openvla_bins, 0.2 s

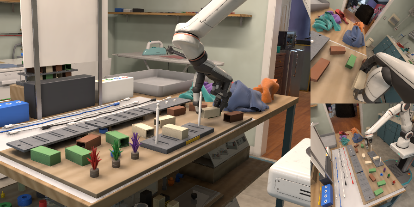R 197 14 1318, -3 97 23, 84 -10 53, 69, tips 22 23 176, 33 113 178, 9 113 178, -14 59 80, -31 59 72. Base. Camera 1233, 3 -97 -23

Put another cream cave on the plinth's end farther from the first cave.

124 114 117 127 146 132 102 128 128 128 128 128 128 128 128 128 128 129 127 128 128 128 128 128 128
